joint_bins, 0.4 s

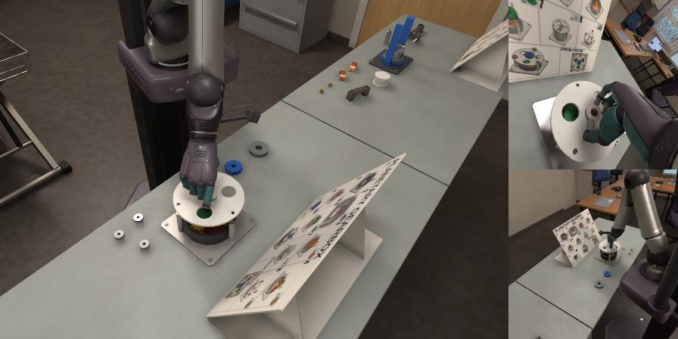R joints -6 30 -20 128 32 -12 -5, 465 -115 884, 1 1 -100, 81 -59 0, 19, tips 16 23 107, 17 69 108, 6 45 62, -10 43 56, -22 42 51. Torso joints 691. Base. Camera 941 -363 1518, -56 43 -71, 56 83 7

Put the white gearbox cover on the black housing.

134 133 135 128 124 122 132 9 128 128 128 128 128 128 128 128 128 128 128 128 128 128 128 128 128 128 128
